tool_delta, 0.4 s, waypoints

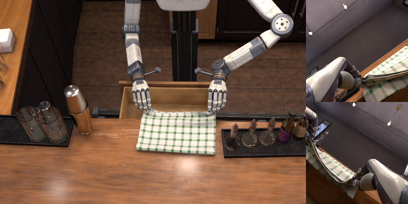R -118 1382 1041, 16 56 -81, 11 -83 -55, 0, tips 15 38 126, 21 50 126, 4 52 126, -13 48 122, -28 49 110. L 157 1346 990, -18 56 -81, 13 83 55, 0, tips 14 -38 126, 20 -52 126, 2 -51 127, -13 -47 122, -27 -49 109. Base. Camera 2453, -5 79 61, 100 7 0

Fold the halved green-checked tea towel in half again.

R485539498t504537482i497481491m501490495r500500500l500500500 L498486499t505463482i500519491m503512493r500500500l500500500 B500500500
